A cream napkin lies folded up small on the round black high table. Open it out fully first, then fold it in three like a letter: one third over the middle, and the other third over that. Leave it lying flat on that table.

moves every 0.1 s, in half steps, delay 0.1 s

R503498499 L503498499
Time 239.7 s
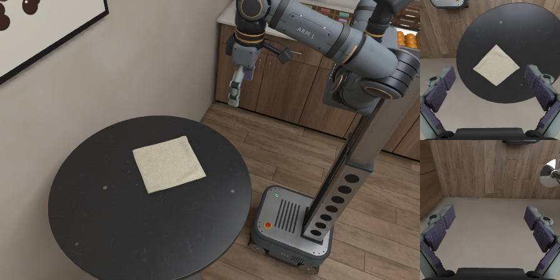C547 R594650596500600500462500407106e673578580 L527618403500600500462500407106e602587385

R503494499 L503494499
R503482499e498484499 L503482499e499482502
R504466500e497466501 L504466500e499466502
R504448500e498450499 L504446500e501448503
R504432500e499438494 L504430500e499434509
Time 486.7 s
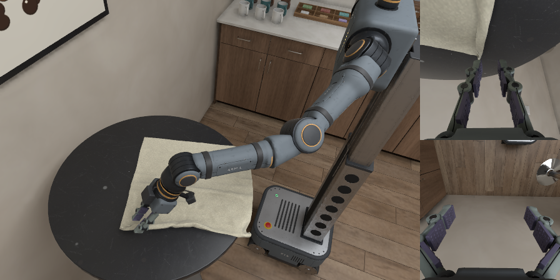C547 R594623596500600500462500407106e673551580 L465689350449585485530501405026e570639388

L598484536509530453503
L602494537507530452500
L605500536507530452500
L608508536505530451500
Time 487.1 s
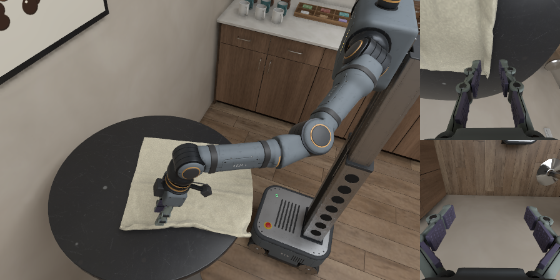C547 R594623596500600500462500407106e673551580 L479687355469595495515499401029e574636383

L605510536506528454500
L580510527504522464500
L552504519
hold
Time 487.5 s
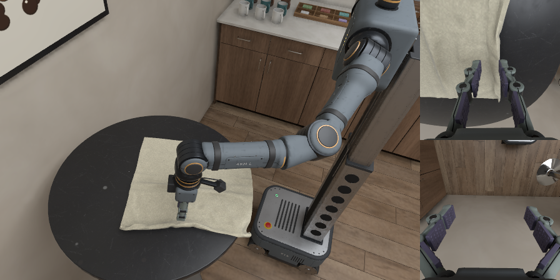C547 R594623596500600500462500407106e673551580 L493689360491600499501499400029e578635379

hold
L508498503
hold
L502498501500498500494
L480502501499488509500
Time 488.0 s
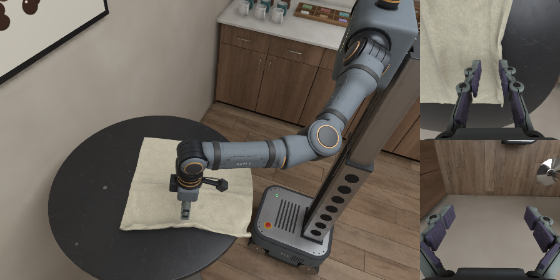C547 R594623596500600500462500407106e673551580 L494689360493600500500500400029e578635379

L455506504499476516489
L435510506498466525500
L422512507496460528494
L417514507495458530500
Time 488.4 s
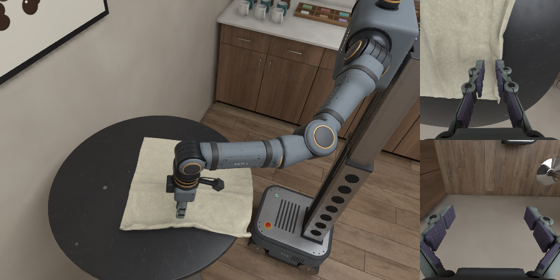C547 R594623596500600500462500407106e673551580 L489690360487599499509500400018e575637382

L416512508492456531496
L416512508489458531500
L416512508488458530492
L416512505488458530500
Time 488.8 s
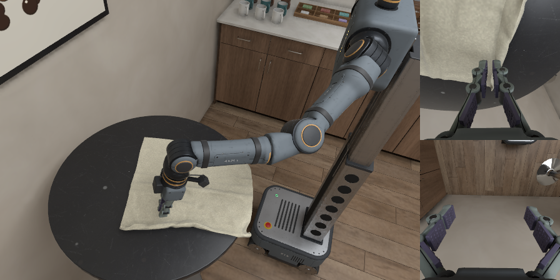C547 R594623596500600500462500407106e673551580 L475693361473596491533500405007e568641391

L417514507486458529500
L427524506489466528500
L446532503491476525500
L466536495493486522500
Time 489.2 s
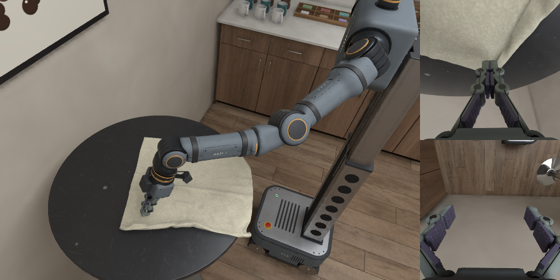C547 R594623596500600500462500407106e673551580 L463696362463590479551501414000e561641400

L485530483495494518500
L497520472496496517500
L505510463499498513500
L507502459497498512500
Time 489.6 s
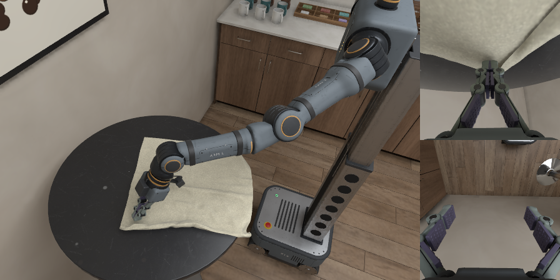C547 R594623596500600500462500407106e673551580 L459701360456587476554504416000e561641401

L509498460498498511500
L515498469500496504500
L522496481506496499500
L530496491510494492500
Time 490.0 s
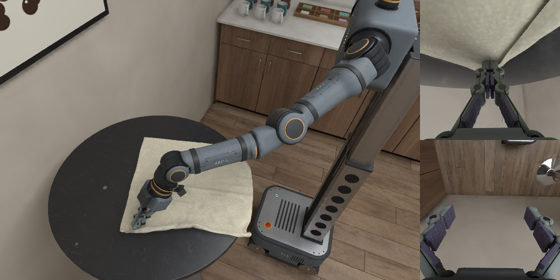C547 R594623596500600500462500407106e673551580 L460701354452584474555506417000e563642398

L538496500513492487500
L542496505515492484500
L544496509518492483500
L543496511518492483500
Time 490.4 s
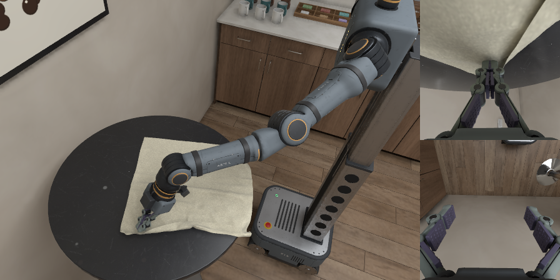C547 R594623596500600500462500407106e673551580 L464701353457588478558508419000e564641397

L545498512518492483500
L544498514516492482500
L545498515515494484500
L544496514515494484500
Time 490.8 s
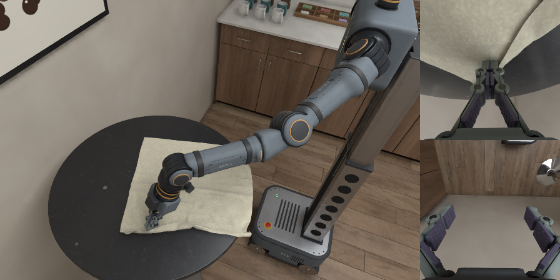C547 R594623596500600500462500407106e673551580 L470702354466593484562510422000e565640395

L544496514514494485500
L533496512510496488500
L521496508507498493500
hold
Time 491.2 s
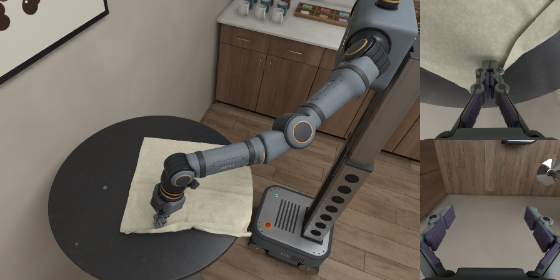C547 R594623596500600500462500407106e673551580 L476701356474596490566510425000e566640393

hold
hold
hold
L519498500502498494500
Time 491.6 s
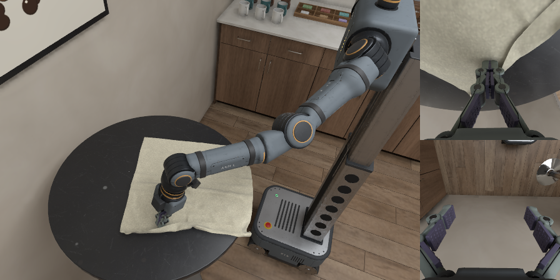C547 R594623596500600500462500407106e673551580 L477701356475597491566510425000e566640393

L533498500502496485500
L547498501504496479500
L551498502506496475500
L553498503506496475500
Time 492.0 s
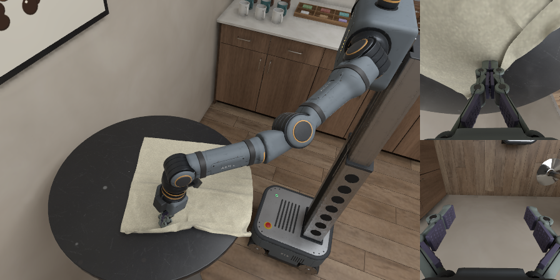C547 R594623596500600500462500407106e673551580 L480702356482598492567507427000e565639393

L553498503506496475500
L554498504506498480500
L556498505506498483500
L558498506506500487500
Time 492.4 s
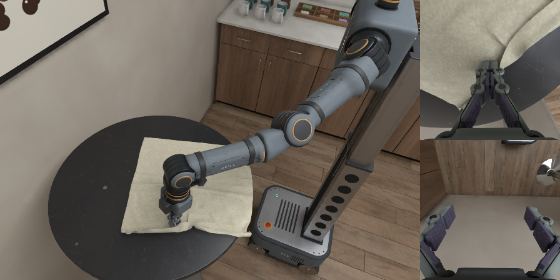C547 R594623596500600500462500407106e673551580 L488702357494600495569501428000e566639392

L557498508505500489500
L557498508504500491500
L557498508504500491500
L558498506503502492500
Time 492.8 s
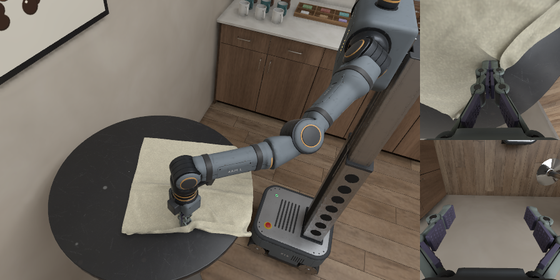C547 R594623596500600500462500407106e673551580 L494702357499600497569499428000e571641387

L558498506503504492500
L556496505503504492500
L554496504500504493500
L542496505
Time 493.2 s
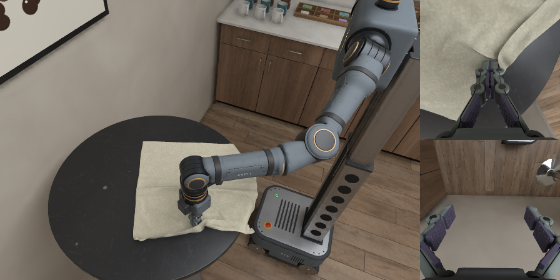C547 R594623596500600500462500407106e673551580 L503702358504600498568496427000e581638378

L527496503500502496500
L514496504
hold
hold
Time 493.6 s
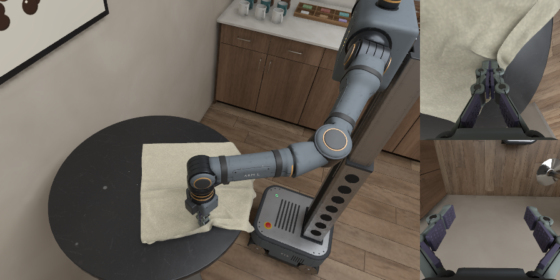C547 R594623596500600500462500407106e673551580 L507702358506600498567494426000e583636376

hold
hold
hold
hold
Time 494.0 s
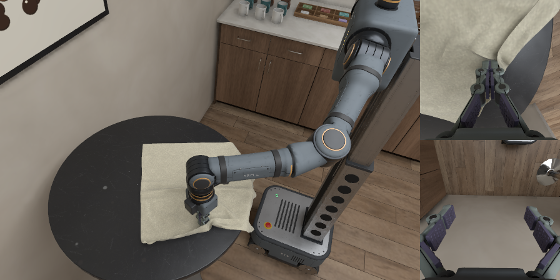C547 R594623596500600500462500407106e673551580 L507702358506600498567494426000e583636376

L496498491501490506500
L487498482504480509500
L477498473502474511500
L471498472500476512500
